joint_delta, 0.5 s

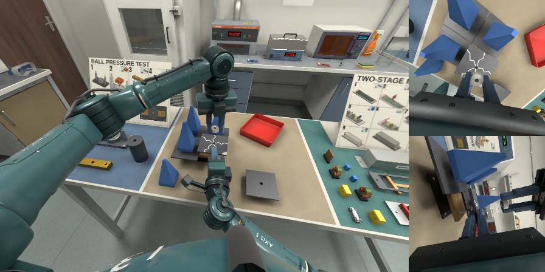R joints 19 8 -63 102 -56 -58 -17, 488 53 101, 98 19 -6, 6 0 100, 6. L joints 80 15 -69 76 75 -105 77, 528 59 173, 1 0 -100, 34 -94 0, 26. Torso joints 400. Base. Camera 112 15 515, 73 14 -67, 18 -98 0

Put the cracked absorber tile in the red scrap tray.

R489555518548517514500494 L500500500501500500501495
